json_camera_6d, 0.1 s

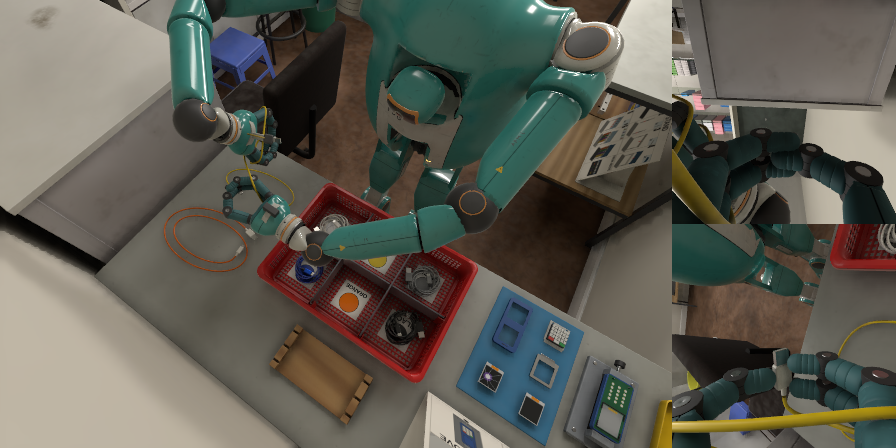R -146 -196 808, 42 -7 91, -19 97 16, 9, tips 0 -15 128, 12 11 131, -12 12 131. L -229 -79 725, -83 -55 13, -55 74 -37, 0, tips 0 -1 125, 12 4 128, -12 4 128. Base. Camera 1620, -1 -45 -89
{"right": {"position": [-0.146, -0.196, 0.808], "rotation": [0.890, 0.238, -0.389, -0.187, 0.968, 0.165], "gripper": 0.009, "thumb": [0.000, -0.015, 0.128], "index": [0.012, 0.011, 0.131], "middle": [-0.012, 0.012, 0.131]}, "left": {"position": [-0.229, -0.079, 0.725], "rotation": [-0.109, 0.380, 0.919, -0.553, 0.745, -0.374], "gripper": 0.000, "thumb": [0.000, -0.001, 0.125], "index": [0.012, 0.004, 0.128], "middle": [-0.012, 0.004, 0.128]}, "base": [0.000, 0.000, 0.000]}

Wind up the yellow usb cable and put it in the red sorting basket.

{"right": {"position": [-0.206, -0.199, 0.815], "rotation": [0.950, 0.299, -0.092, -0.282, 0.946, 0.161], "gripper": 0.000, "thumb": [0.000, -0.013, 0.127], "index": [0.012, 0.008, 0.129], "middle": [-0.012, 0.009, 0.129]}, "left": {"position": [-0.229, -0.078, 0.725], "rotation": [-0.108, 0.379, 0.919, -0.554, 0.745, -0.373], "gripper": 0.000, "thumb": [0.000, -0.013, 0.115], "index": [0.012, 0.015, 0.120], "middle": [-0.012, 0.015, 0.120]}, "base": [0.000, 0.000, 0.000]}
